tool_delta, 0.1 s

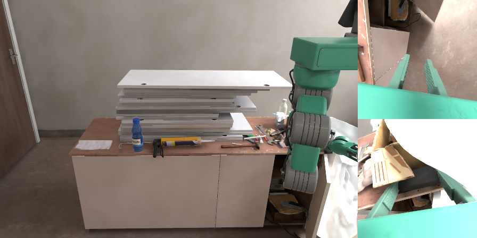R 856 790 1419, 4 50 87, 100 0 -5, 91. L 563 702 1140, 7 98 21, -1 21 -98, 37. Base. Camera 817, 0 39 92, 100 0 0

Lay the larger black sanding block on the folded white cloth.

R492500471499500500492 L500502500500500500500 B500500500
